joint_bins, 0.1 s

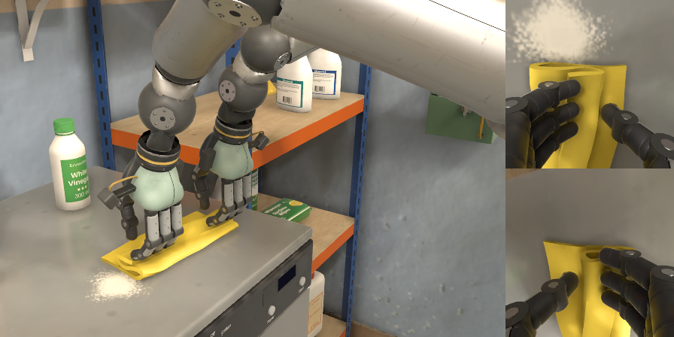R joints 111 -18 -120 64 -64 16 0, 611 131 893, 29 -3 -96, -95 9 -30, 20, tips 0 -19 145, 23 18 147, 0 18 146, -23 18 147. L joints -57 140 44 99 -51 6 -39, 634 285 894, 32 -2 -95, 94 -9 32, 19, tips 0 20 145, 23 -18 146, 0 -17 147, -23 -18 147. Torso joints 651. Camera 80 813 1293, 51 -78 -35, -83 -55 0

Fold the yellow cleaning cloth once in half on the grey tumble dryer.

124 127 130 122 125 125 122 64 128 127 128 128 129 128 128 129 128 128 129 128 127 127 128 127 132 124 127 64 128 129 128 128 127 128 128 127 128 128 127 128 128
